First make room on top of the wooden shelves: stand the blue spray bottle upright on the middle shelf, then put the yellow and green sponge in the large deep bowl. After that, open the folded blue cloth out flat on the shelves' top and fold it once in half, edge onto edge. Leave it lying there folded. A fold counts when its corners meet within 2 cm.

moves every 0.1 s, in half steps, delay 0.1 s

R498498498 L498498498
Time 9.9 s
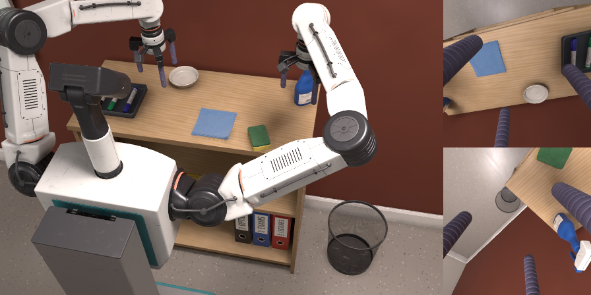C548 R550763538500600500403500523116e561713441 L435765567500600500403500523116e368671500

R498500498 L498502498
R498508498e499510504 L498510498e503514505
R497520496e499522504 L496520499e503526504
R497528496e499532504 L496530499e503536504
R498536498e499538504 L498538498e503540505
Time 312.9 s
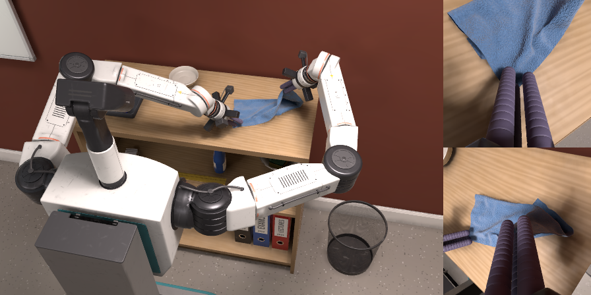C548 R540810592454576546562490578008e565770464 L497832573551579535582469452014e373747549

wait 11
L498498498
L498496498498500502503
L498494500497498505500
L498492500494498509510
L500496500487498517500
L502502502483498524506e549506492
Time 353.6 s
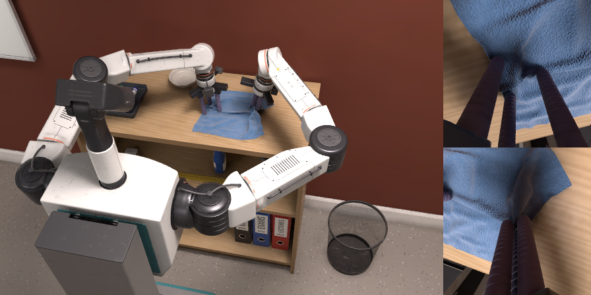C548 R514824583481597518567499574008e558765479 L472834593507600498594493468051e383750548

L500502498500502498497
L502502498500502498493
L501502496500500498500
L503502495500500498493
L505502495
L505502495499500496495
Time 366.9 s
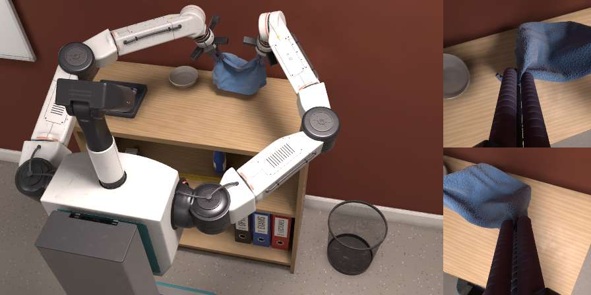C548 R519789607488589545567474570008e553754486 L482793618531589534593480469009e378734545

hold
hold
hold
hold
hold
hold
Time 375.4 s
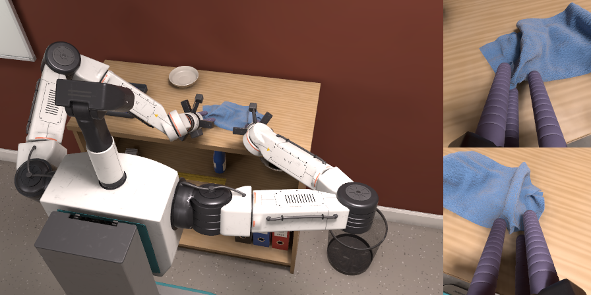C548 R511828562496561579561439550029e571772434 L470828574539561569591486460028e365734546

R495494487 L491494488
R495492478 L489492478
R496492470 L486490470
R495490466 L485490466e492498500
R497490466498498502497 L481490469496502499496
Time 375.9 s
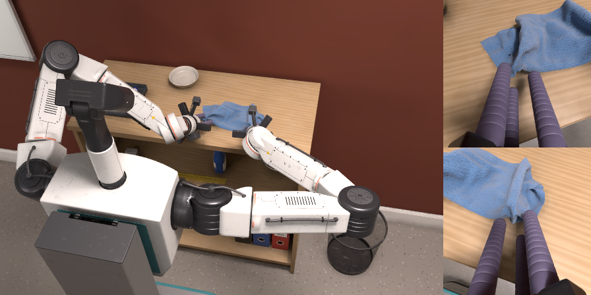C548 R510827557496561579561439550029e571771430 L468826569539560569591486460028e364732545

R502488473495494503500 L477488478490506500500
R510486479491490504500 L473482487484508499492
R514488487487486505496 L472482494480510500500
R517486492485486505500 L473484500478512501500
R519484494485486507497 L474482501477512499495
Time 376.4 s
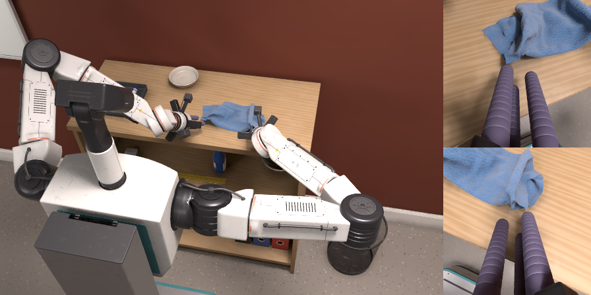C548 R513824551487567573559445560022e570767421 L461822565544569558588480456020e352728543

R521484493483484508500 L474482501477512499500
R521484493481482508497 L473482500478512501500
R521482493482480510500 L478482501482512500500
R523482493482480510500 L482486502485508499500
R519482494483482508500 L488492501490504500500
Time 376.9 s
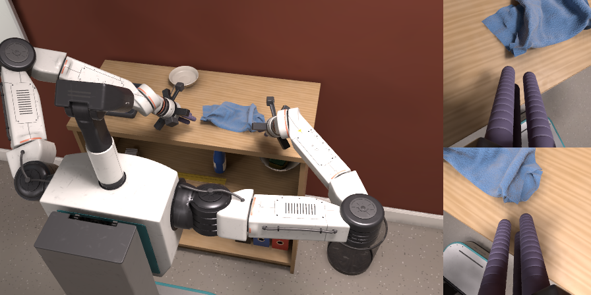C548 R520820550471576558551461577016e570766420 L455818566550578538583471452015e337723538

R511486496489488504500 L495494497496502499500
R505492497495494503500 L498498498
R501496496
hold
hold
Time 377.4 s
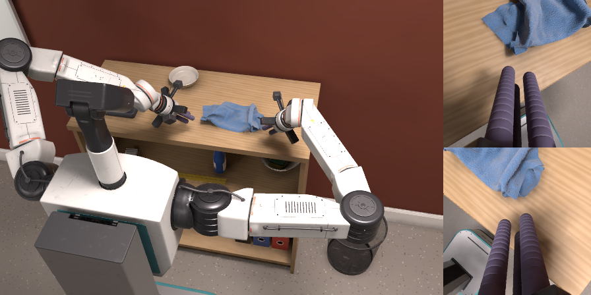C548 R523817549463579550546469583016e571766422 L454817566551579535582469452015e335722537

hold
L498498498
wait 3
R491496508500498500504 L507498503500500500505
R482496520500498500516 L517496511500500500516
R472496531 L528496519
R465496538500500498525 L536496523500500500524e537506513
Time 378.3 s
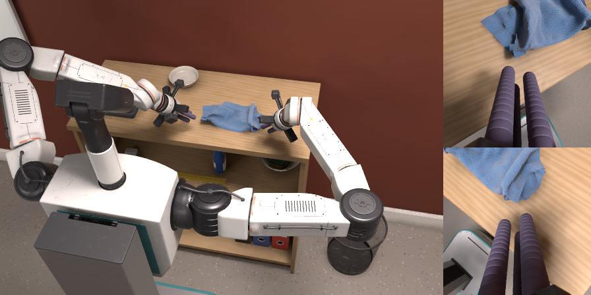C548 R521817552463579550545469583018e571766425 L456817567551579535582469452019e337721537

R464494540500500498500e498516560 L538496525
R462494541500500500511 L538494525502500500511
R462494541 L539494522
R463492538500500500506 L538494523502502500506
R470500531 L529498520
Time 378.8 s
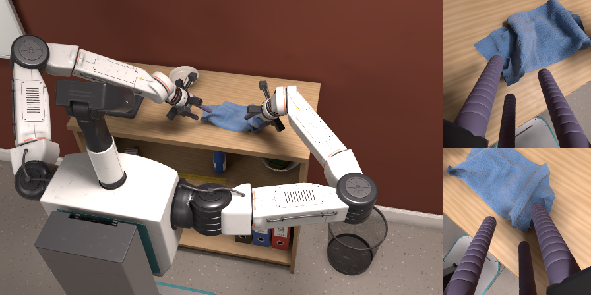C548 R511816563463579549545469584054e571769440 L468816574550579535582469452054e348722540

R476508523 L520504516
R488514513 L512512508
R496518503 L502518502
R502516498 L496518499
R505512495 L491516498e498518509
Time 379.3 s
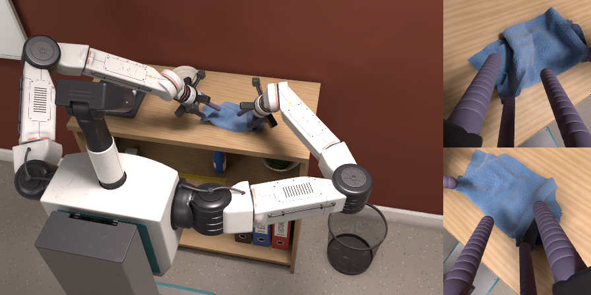C548 R507820569463579548545470584060e569770448 L473819579550579535582470451060e354724542

R507512492 L489514498e498520509
R506512491 L489514498
R506512491 L489514496
R509512492 L489514496
R509514492 L489514496
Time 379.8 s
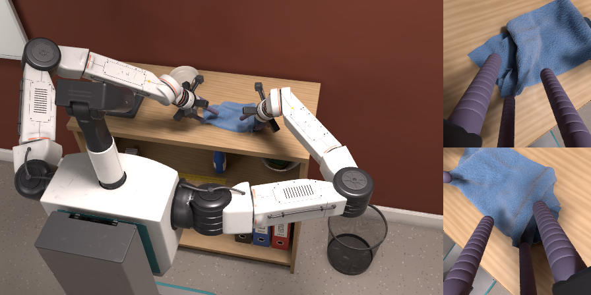C548 R509824567463579549545470584060e570771445 L471824578551579535582470451060e353727543

R507512492 L489512498
R505510495 L489510498
R503508495 L491508498
R501506496 L495506497
R499504496 L496504499
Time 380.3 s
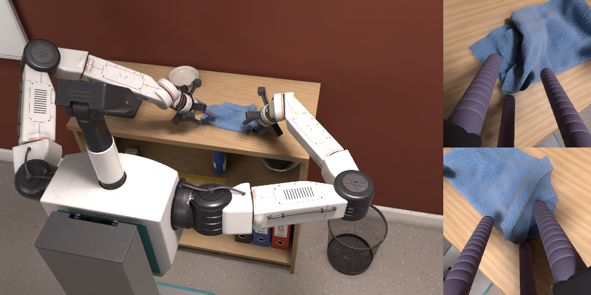C548 R511828566463579549545469584060e570771443 L469828578551579535582469451060e351729544

hold
L498498498
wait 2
R502494500502500500503 L496494501500500500503
R505490503502500500509 L493490506500500500509
R509484506 L492486512
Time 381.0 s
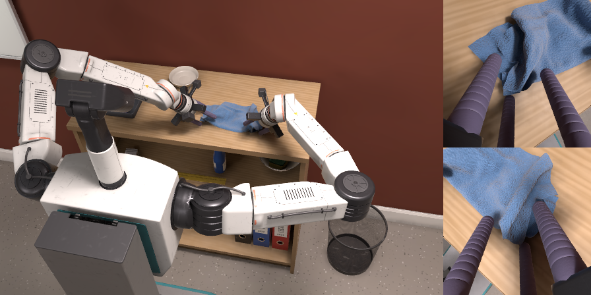C548 R512828566463579549545469584060e570772442 L469828578551579535582470451061e351729544

R510482510500502500505 L493484516500498500505
R510482518 L499484525
R506482527500500500503 L507486533500500500503e509508504
R503484532 L512490536
R498488531 L516494536
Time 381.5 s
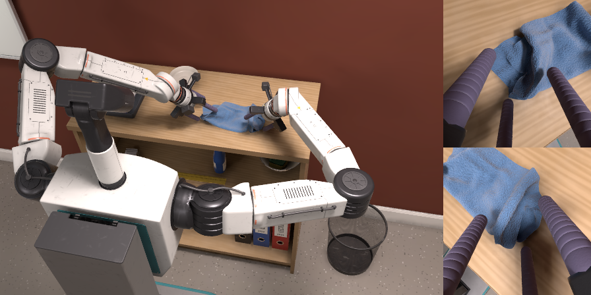C548 R515824570463579549546469583078e570771446 L469824585550579536582470452077e351728543

R490492522 L519496525
R485498515 L519498514
R482504512 L516502509
R485508507 L511506506
R490512502 L504510501
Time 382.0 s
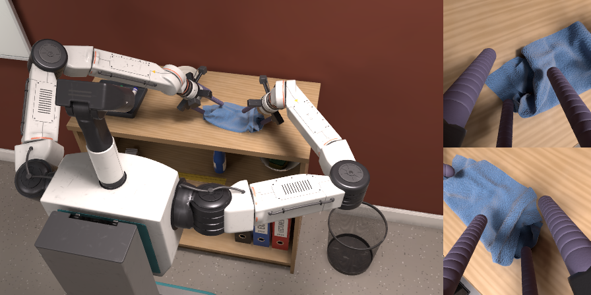C548 R512824577463579549546469583078e568772452 L474824591550579535582470451077e357730545

R496514499 L500510498
R498510498 L499508496
R500506498 L498506498
R500504498 L496502499
R502500498 L492500500
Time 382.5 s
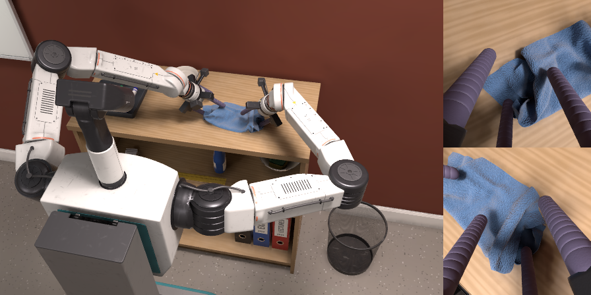C548 R512827577463579549546469583078e568773453 L475827592550579536582470451077e359731545

R505500497 L490500500
R508500498 L487500499
R508500498 L487500499
R508500498 L488500501
R507500496 L486500501
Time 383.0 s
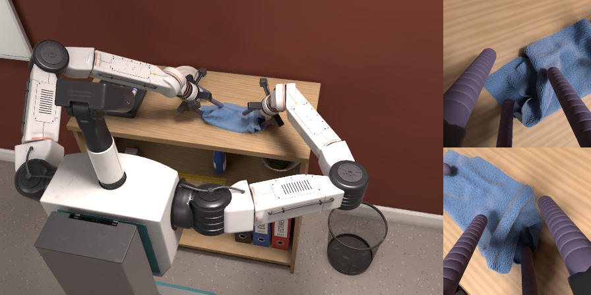C548 R513827577463579549546469583077e568772452 L473827592550579536582470451077e357731545

R507500496 L485500499e488508502
R508500498 L487500499e489512504
R508500498 L487500499e492506502
R505500497 L489500498
R504500497 L492500500
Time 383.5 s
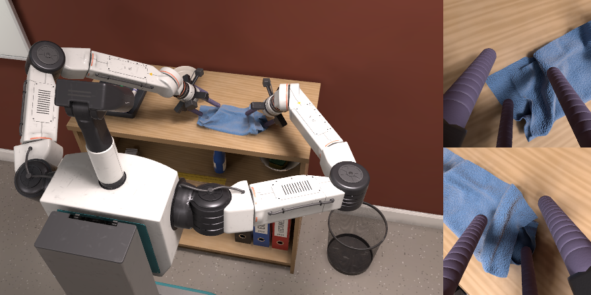C548 R516827577463579549546469583077e569772451 L470827592550579535582470451077e354732545

hold
hold
hold
R500494498
R500488498
R500478500
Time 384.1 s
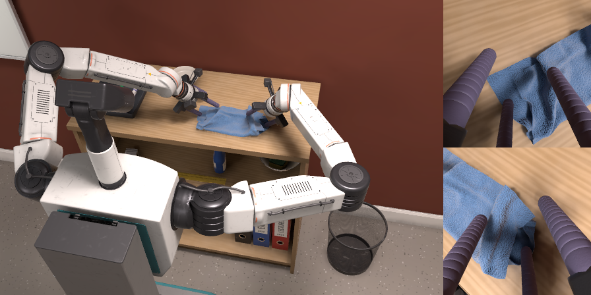C548 R517827577463579549546469583078e569772451 L470827592550579535582470451077e353731545

R498472502
R494474511
R490482522e493510526
R485490536e489510543
R480496543e486506550
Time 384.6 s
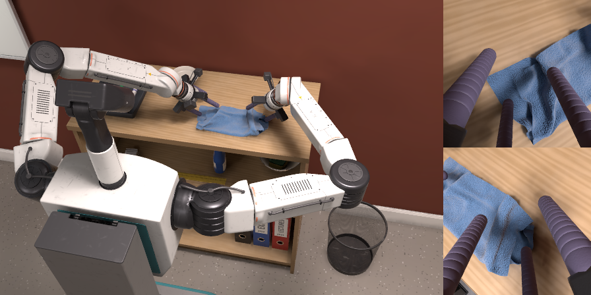C548 R516821579463579549546469583078e568772453 L470827592550579535582470451077e353731545

R482500539
R485508528
R491514514
R495518505 L498500498
R496516501
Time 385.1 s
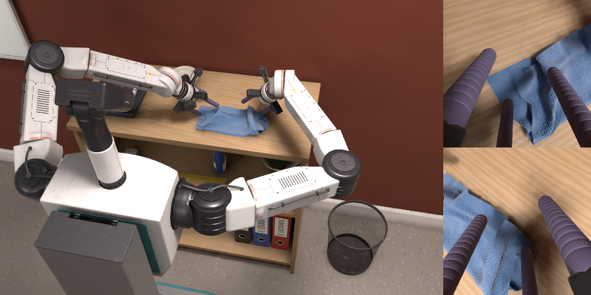C548 R513823588463579549546470584078e565773463 L470827592550579535582470451077e353731545

R496510499
R498506498
R498504498
R500500500
R502498500
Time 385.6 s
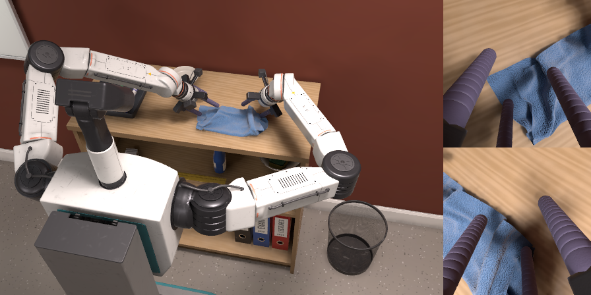C548 R512827589463579549546469583078e565774463 L469827592550579535582470451077e353731545

R507498503
R511498504
R511498504
R509498502
R509498502
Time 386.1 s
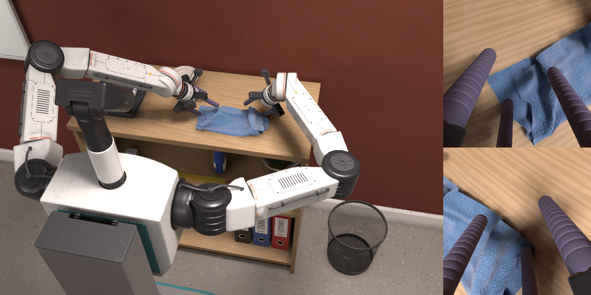C548 R515827590463579549546469583077e565774463 L469827592550579535582470451077e353731545

R511498504
R511498504
R509498502
R506498501
R504498501
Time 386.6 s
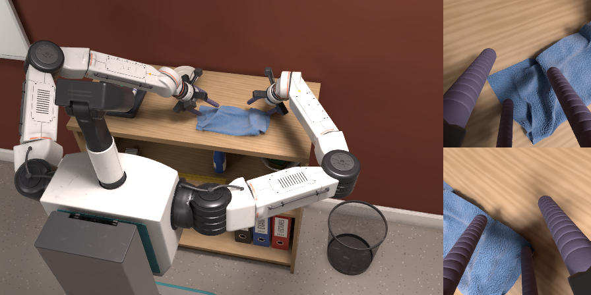C548 R518827591463579549546469583078e565774463 L469827592550579535582470451077e353731545

hold
hold
hold
hold
hold
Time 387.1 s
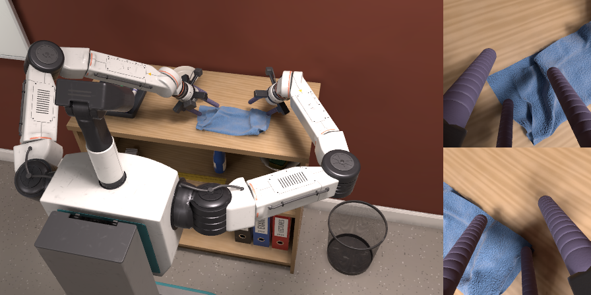C548 R519827591463579549546469583078e565774464 L469827592550579535582470451077e353731545

hold
R497498505 L497500495
R496498511 L496500489500500498500
R492498518 L494500481
R489498525 L492500473
R485498534 L493500469
R484498538 L493500465
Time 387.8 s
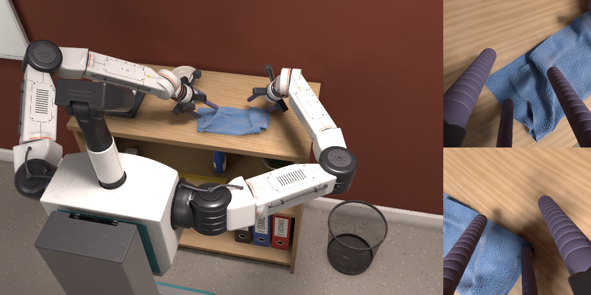C548 R518827595463579549546469584077e563774468 L469827589551579535582469451077e352730544

R480498539 L494500462e492502500
R478498539 L498500462
R475498538 L500500463
R475498536 L503500465
R473498536 L505500466
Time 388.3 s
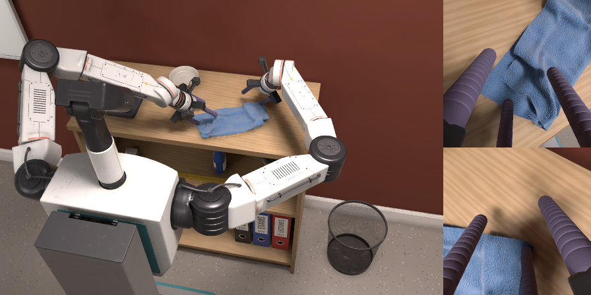C548 R512827606463579549546470584078e557775479 L468827579551579535582469451077e351729544

R469498535 L507500466
R464498534 L510500469
R464498532 L512500469
R463498530 L514500470e513508505
R461498529 L517500474
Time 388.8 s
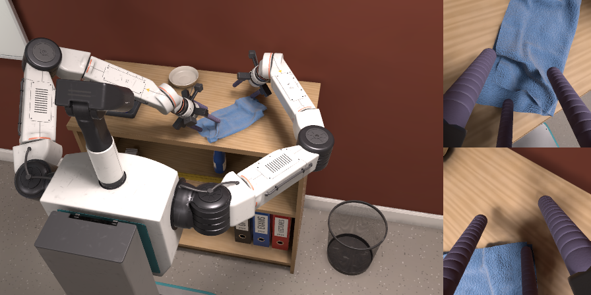C548 R504827616463579549546470584078e550775489 L471827571551579535582469452077e354727543

R459498527e470510531 L517500476
R456498526 L520500477
R456498522 L520500479
R455498520 L523500481
R453498518 L523500485
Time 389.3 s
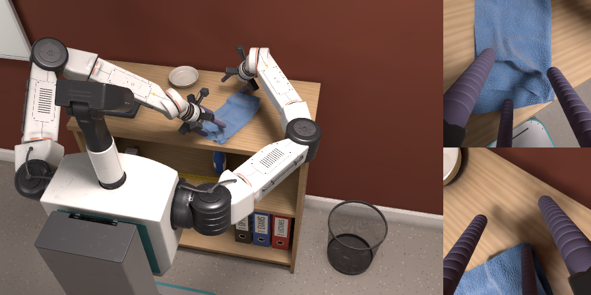C548 R493827624463579549546469584078e542775497 L476827565550579535582469451077e359728544

R452498516 L526500486
R451498512502500500500 L526500488500500498500
R451498510 L527500492
R457498507 L523500495
R462500506 L520500496e517512505
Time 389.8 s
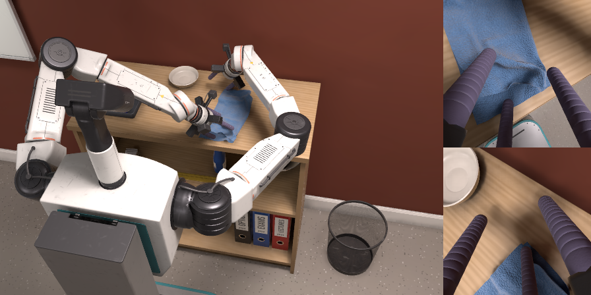C548 R480827628463579549546469583078e536775503 L484827562551579535582469452077e366727543

R474498503 L516500497e511514506
R482498502 L510500498
R490498500
hold
hold
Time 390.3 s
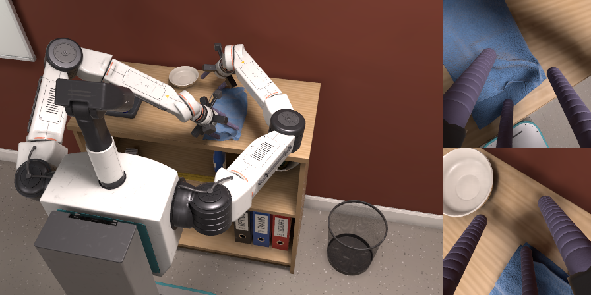C548 R474827629463579549546469583078e533775506 L487827562551579535582469452077e369728544

hold
R500496498 L500496498
R500490498 L500490498
R499482496 L498482498
R499478494 L494474499
R499476494 L489472498
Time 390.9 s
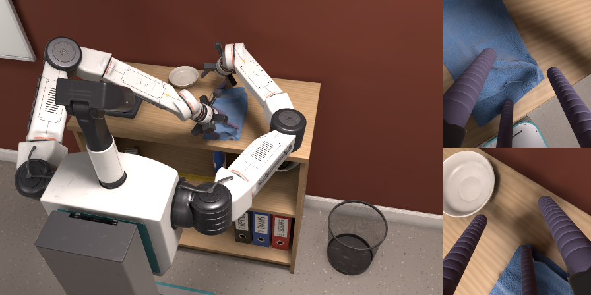C548 R474824629463579550546469583078e533774506 L487825562551579535582469451077e369727543

R500476492498500498503 L481472498500500500492
R505482485492498493500 L462474502
R509490476487494488505 L444478506500500500483e444492497
R515498464480494484500 L430480507e430496496
R520504457475492479507 L420480507500500500491e423492492
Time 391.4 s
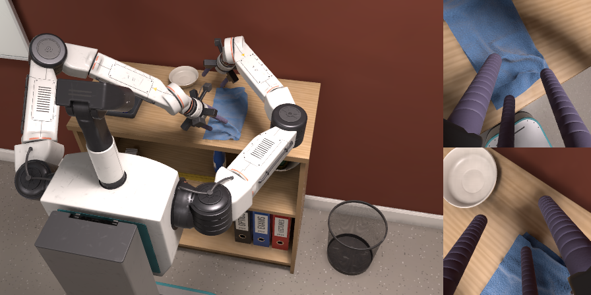C548 R476821625467584543542472587078e534769506 L477818563551578535582469451060e360722541

R521504455475490477500 L418482507e420494488
R525504452475492477510 L418482507500500500492e417496483
R527506451473492477500 L422484506e422498480
R525504452473492477503 L430484507498500502497e430500480
R525504452475492477500 L446488505
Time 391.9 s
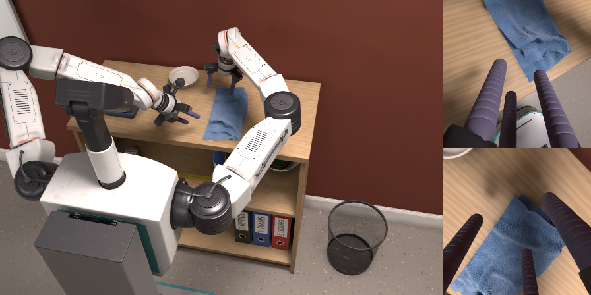C548 R483823613484597519530486594090e530759508 L455813565551578535581468451040e336720536

R525504452475492479500 L465492501
R523508456480494482500 L484494501
R518512459485496487500
R513518463491496494500 L502500498
R509522467
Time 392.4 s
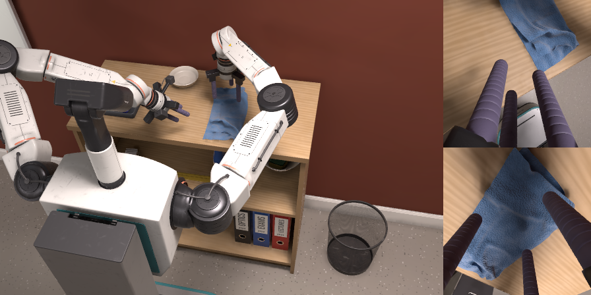C548 R489825601499600501523499597091e526752510 L448812566551579535582469451040e327720533

R507522474
R504522481
R501522487
R501518494
R500514498
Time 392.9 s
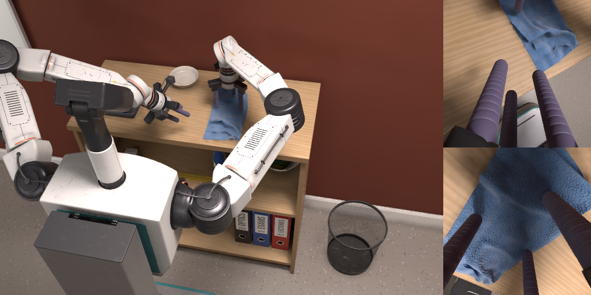C548 R490832596500600500523500597091e531755507 L449812565551579535582469452040e328720533

R500510498
R500506498
R500502498
hold
R499500496
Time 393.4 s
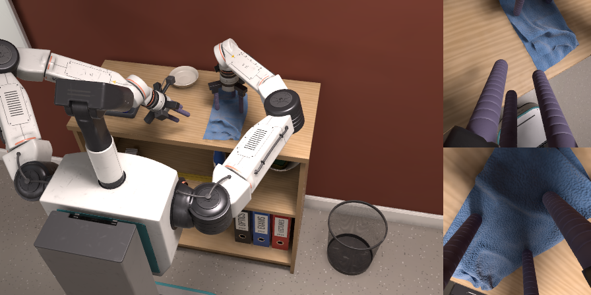C548 R490834596500600500523500597091e531756507 L449812565551579535582469452040e328720533

hold
R500498498
hold
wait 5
R501498496
hold
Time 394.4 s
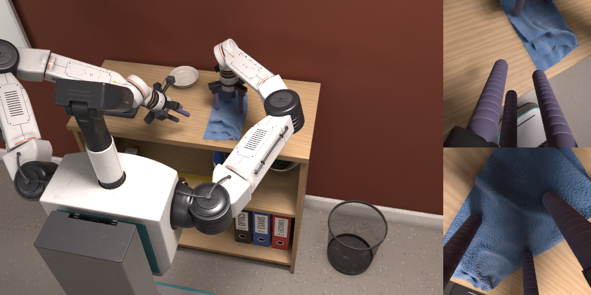C548 R490834596500600500523500597091e531756507 L449812565551579535582469452040e328720533

L502498498
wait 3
R500500498
R499500496
R498500490
R496502480e507510496
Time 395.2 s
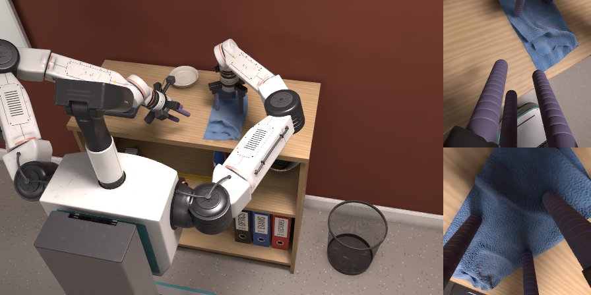C548 R490835596500600500523500597091e531756507 L449812565551579535582469452040e328720533

R492502471e514512491
R490502463 L500498498
R489502459
R491502457
R489502457
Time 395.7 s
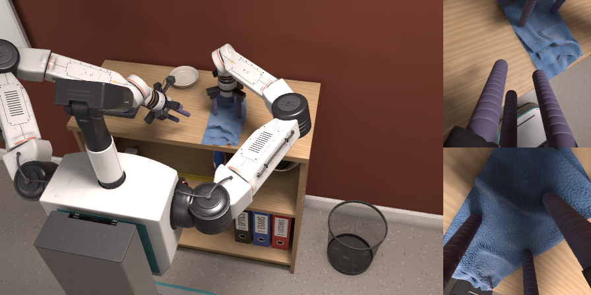C548 R488835588500600500523500597091e537757503 L449812565551579535582469452040e328720533

R489502457
R489502457
R491502457
R489502457
R489502457
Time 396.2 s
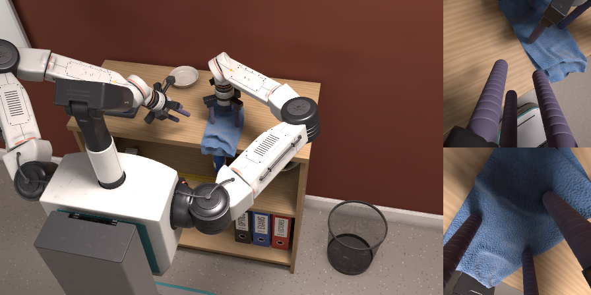C548 R486835577500600501523499597091e543756498 L449812565551579535582469451040e328720533

R489502457
R489502457
R489502457
R491502457
R489502459
